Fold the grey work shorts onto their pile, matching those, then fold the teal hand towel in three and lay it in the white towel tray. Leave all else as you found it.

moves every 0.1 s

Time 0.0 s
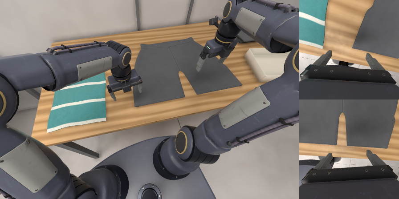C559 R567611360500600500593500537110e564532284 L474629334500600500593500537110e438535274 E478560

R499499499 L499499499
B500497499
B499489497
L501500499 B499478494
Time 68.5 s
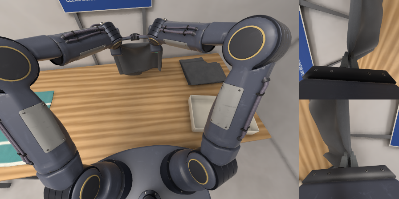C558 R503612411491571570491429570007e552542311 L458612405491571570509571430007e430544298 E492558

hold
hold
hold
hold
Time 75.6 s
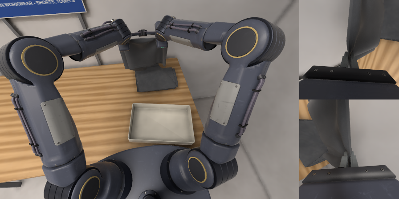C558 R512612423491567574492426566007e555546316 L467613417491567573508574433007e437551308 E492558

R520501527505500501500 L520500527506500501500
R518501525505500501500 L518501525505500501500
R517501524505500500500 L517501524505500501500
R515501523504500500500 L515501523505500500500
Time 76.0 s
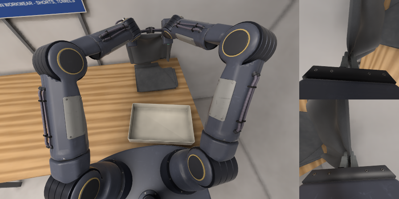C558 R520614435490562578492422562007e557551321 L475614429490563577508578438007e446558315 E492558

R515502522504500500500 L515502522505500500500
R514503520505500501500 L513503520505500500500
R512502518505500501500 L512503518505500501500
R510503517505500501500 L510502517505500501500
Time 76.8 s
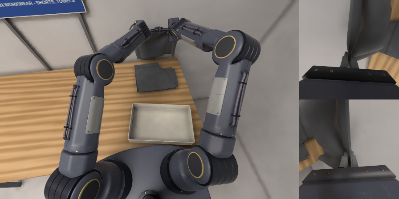C558 R529617450489553584493415553007e559562330 L485617444489553584507585447007e458575325 E492558

R505511511504501500500 L505511511504500501500
R503513510503500500500 L504513510504500500500
R503514509503500500500 L503515509504500500500
R502514506503500501500 L501514506
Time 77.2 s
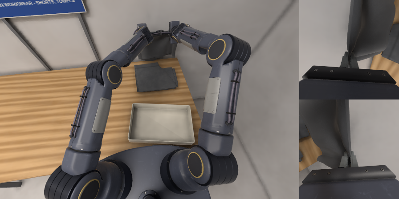C558 R531623455489550586494413549007e557566334 L487623450489549586507587451007e462584328 E492558

R500514502 L500515502503500501500
R500514499501500500500 L499513499502500500500
R500514496 L500513496
R499513494 L499514494499500500500
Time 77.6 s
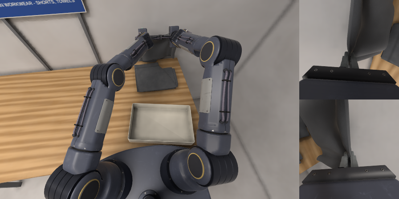C558 R532630457489548587494412547007e552568335 L487630451489547587506588453007e463587328 E492558

R499514493499500500500 L500514493
R499514491 L500514491
R501514490499501499500 L500513490500500500500
R499512488499500499500 L499512488499500499500
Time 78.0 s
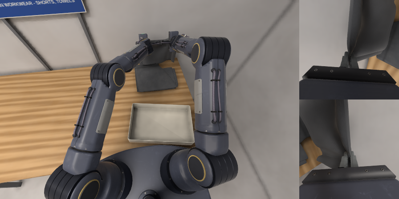C558 R532636454489549587494413548007e543567335 L488636448489548587506588452007e464585328 E492558

R499511488 L499510488
R500508490 L500507490
R499504494 L500504493e497501502
R500501496 L499501496500500500500e496503503
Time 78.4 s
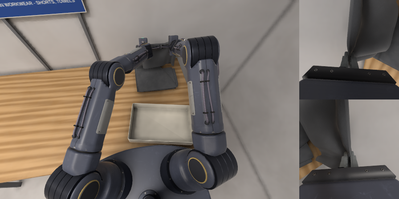C558 R532640451489550586493413549007e537567334 L488641445489549586506587451007e464583327 E492558

Le498503502
hold
hold
hold
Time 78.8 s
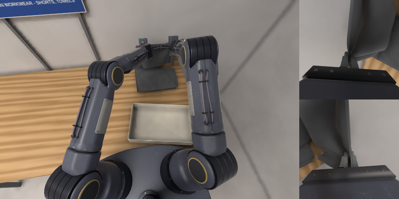C558 R532641450489550586494413549007e536567334 L488641444489550586506587451007e463583327 E492558

hold
hold
R499498498
hold
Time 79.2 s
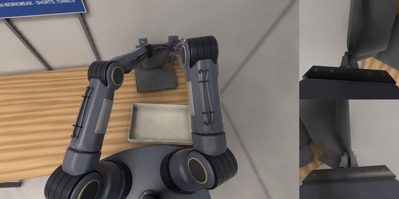C558 R532641450489550586493413549007e536567334 L488641444489550586506587451007e463583327 E492558

hold
hold
hold
hold
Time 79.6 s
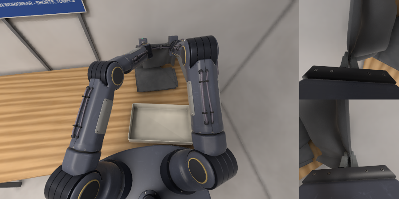C558 R532641450489550586493413549007e536567334 L488641444489550586506587451007e463583327 E492558

hold
hold
hold
hold
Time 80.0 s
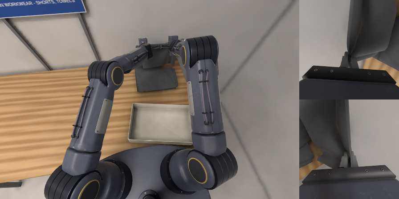C558 R532641450489550586493413549007e536567334 L488641444489550586506587451007e463583327 E492558

hold
hold
hold
hold
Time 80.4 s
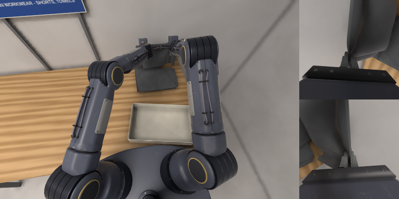C558 R532641450489550586493413549007e536567334 L488641444489550586506587451007e463583327 E492558

R500500497 L499499497
R500501495500500500500 L499501494500500500500
R499503491499500500500 L500503490
R500505487 L500505487500500500500
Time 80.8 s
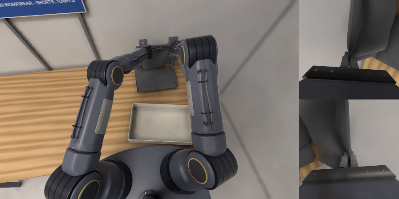C558 R532641449489550586493413550007e535566334 L488641443489550586506587450007e464581326 E492558

R500507484499500500500 L500507484499500500500
R500509483 L500509483
R501510482499501500500 L500509482499500500500
R501510482 L501510482498500500500
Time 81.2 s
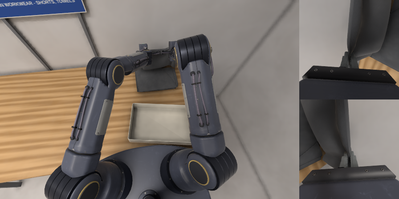C558 R533646442489552585494414551007e529565332 L488646436489552585506586449007e465576324 E492558

R501510482498500500500 L501510482
R501511482 L501511481499500500500
R501511482498500499500 L501511481498500500500
R501512482497500499500 L500511482497500500500
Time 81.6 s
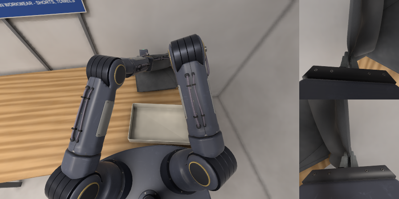C558 R533651435489554583493416554007e525564330 L489651429489554584506584446007e467573322 E492558

R501512481497500500500 L500512482497500500500
R501512481497500500500e491502499 L501513481497500499500
R501513481497500499500e490503499 L501513481497499499500
R500513482497500499500 L500513482497499500500
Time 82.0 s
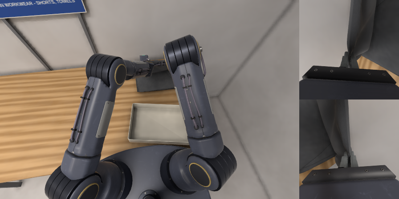C558 R534656427490558581493418557007e522564329 L489656421490558581507582443007e468571320 E492558

R501514482497500500500 L501514482497500500500
R501514482497500500500 L501514481497500500500
R501514482497500500500 L501513481497500500500
R501513482497500499500 L501513482497500499500
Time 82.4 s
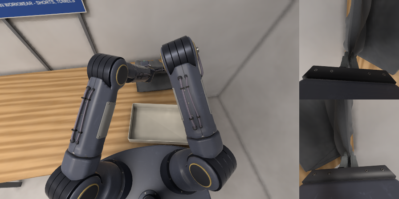C558 R534663420490562578493421561007e520565329 L490663414489562578507579439007e470570320 E492558

R501513482497500499500 L501513483497500499500
R500512484497500500500 L500513483497500499500
R501513483496500500500 L501513483496500500500
R501513483496500499500 L501513483496500500500
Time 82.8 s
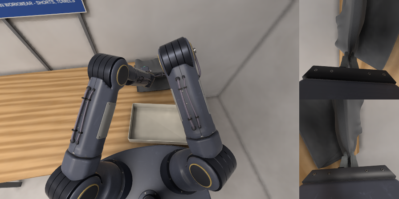C558 R535669413490565575492424565007e519566329 L490669408490565575508576435007e470570319 E492558

R501513484496500499500 L501513483496500499500
R501512484496500500500 L500512484496500499500
R501512484496500500500 L500512484496500500500
R501512485496500499500 L501512484496500500500
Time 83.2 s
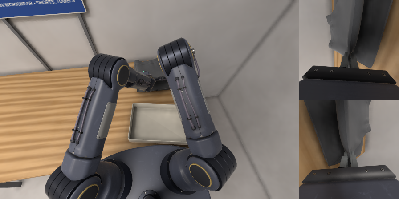C558 R535674407491570571492428569007e518567330 L491674401491570571509572431007e471571319 E492558

R500511486496500499500 L501512486496500499500
R500509488497500500500 L500510488497500499500
R500507491498500500500 L499507491498500500500
R500504494 L500503493498500500500
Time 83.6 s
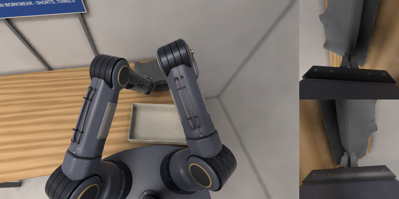C558 R536679402491573568491431572007e518568330 L491679397491572568509569428007e471571320 E492558

R500501497 L500501496
hold
hold
hold
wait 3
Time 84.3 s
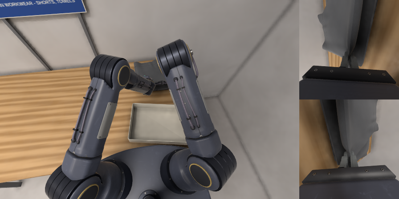C558 R536679402491573568491432573007e517569330 L491679396491573567509568427007e471571320 E492558

R500500497 L500500497
R500501496 L500501496
R500502494 L501502494
R501502493 L501503493
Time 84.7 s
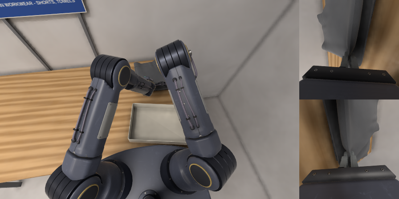C558 R536680401491573568491432573007e517569330 L491680395491573567509568427007e471572320 E492558

R501502494 L502503493
R501502495 L501502494
hold
hold
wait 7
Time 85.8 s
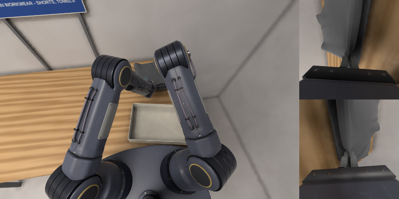C558 R536681399491573568491432572007e516570330 L492681393491573568509568427007e472572320 E492558

R499499498500500500505 L500500498500500499506
hold
R500499498500500499514 L499499499500500499515
R500498499 L499498500
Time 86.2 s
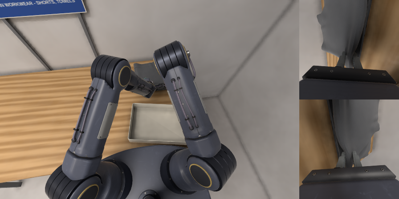C558 R536681399492573568490432573021e515570330 L492681393492573568510568427022e472572320 E492558

R500497501500500500510 L499497501501500500510
R499496502 L499496502
R499496503500501500509 L499496503500500500509
R499495503 L499495503
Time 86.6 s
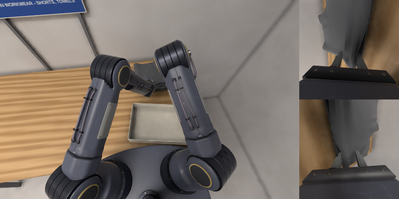C558 R536680400492573568491432573040e516569330 L492680395492573568510568428041e471572320 E492558

R499494503500500500510 L499494503500500500510
R500493502 L500493502
R500493500 L500494500
R500493496499500500500 L500493495499500500500
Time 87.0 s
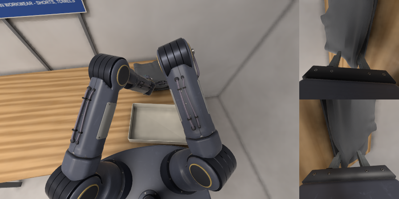C558 R536678401492573567491432573050e518567329 L492678395492573568510568428051e471570319 E492558

R500493491 L501493490
R501492484498500499500 L502492485498500500500
R502491480498500499500 L502491480
R502489480498500500500 L501489479498500499500
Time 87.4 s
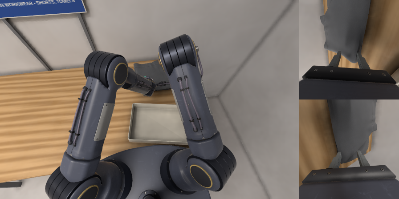C558 R537674394492575565490434575050e518562326 L493674389492575566510566426051e470566317 E492558

R502488480497500500500 L501488480497500499500
R501485481496500499500 L501485481496500500500
R500482481495500499500 L501483481495500500500
R500482483496500500500 L500482483496500499500
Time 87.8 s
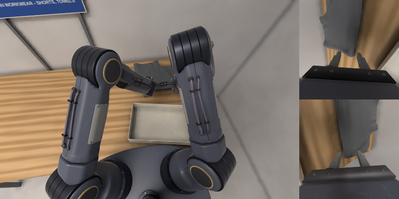C558 R537668387493579561490439578050e523553320 L493668381493579561510562422051e468559312 E492558

R500483486497500500500 L499483486496500499500
R499487489497500499500 L499487490
R499491493 L499492493498500500500
hold
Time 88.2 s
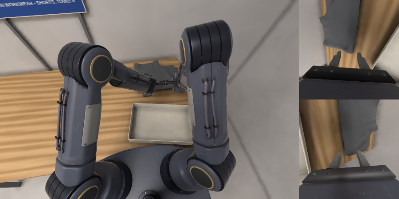C558 R537663383494581558489441580050e529546314 L493663378493581559510559420051e464554309 E492558

hold
hold
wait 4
L500500499
hold
